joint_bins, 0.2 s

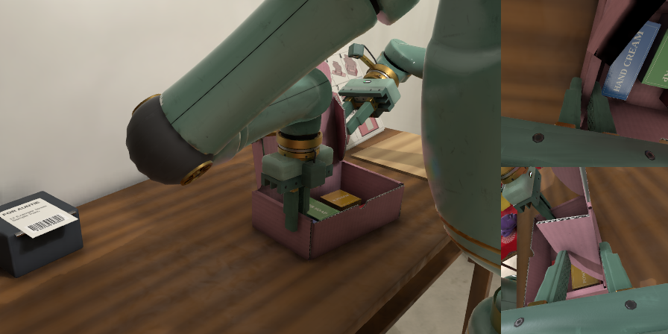R joints 41 19 -44 75 122 -89 -40, 450 -2 147, -22 84 -49, 97 15 -18, 35. L joints 32 45 -64 121 78 -110 110, 310 192 56, 1 0 -100, 17 -98 0, 9. Torso joints 390. Base. Camera -317 619 463, 81 -44 -38, -48 -88 0

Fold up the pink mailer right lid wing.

128 126 127 128 126 129 129 73 128 128 128 128 128 128 128 0 128 128 128 128
